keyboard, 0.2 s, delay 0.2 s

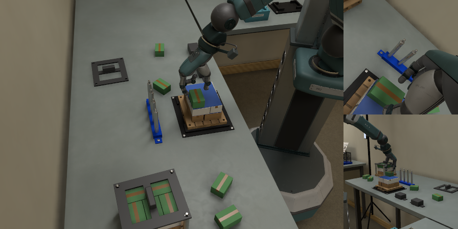R 74 631 710, 19 98 -3, -97 18 -18, 31, tips 15 15 125, 15 78 126, 6 43 74. Base. Camera 769, 0 72 69, 100 1 0

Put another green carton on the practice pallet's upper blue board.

> a16 f8 w49 i2 e2 j2 z3
